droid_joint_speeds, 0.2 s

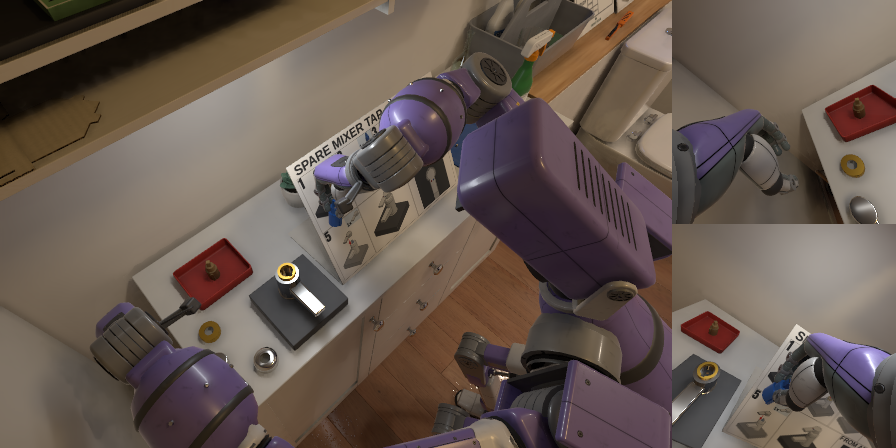R joints 153 17 -84 98 80 -108 98, 525 -4 224, 0 0 -100, 92 -39 0, 11, tips 15 33 124, 24 57 125, 6 61 126, -10 43 56. L joints 140 46 -91 58 92 -65 2, 710 335 142, 0 0 -100, -98 17 0, 38, tips 15 -20 124, 23 -73 125, 6 -73 125, -10 -41 66. Torso joints 256. Camera 308 401 825, 27 -51 -82, -89 -45 -2

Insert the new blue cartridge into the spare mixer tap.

[-0.06, -0.75, -0.16, -0.94, -0.15, 0.04, 0.01, 1.00, 0.000, 0.000, 0.000, 0.000, 0.000, 0.000, 0.000, 0.000, 0.000, 0.000, 0.000, 0.000, 0.00, 0.00, 0.00, 0.01, 0.00, 0.00, 0.00, 0.60, 0.000, 0.000, 0.000, 0.000, 0.000, 0.000, 0.000, 0.000, 0.000, 0.000, 0.000, 0.000, 0.002]
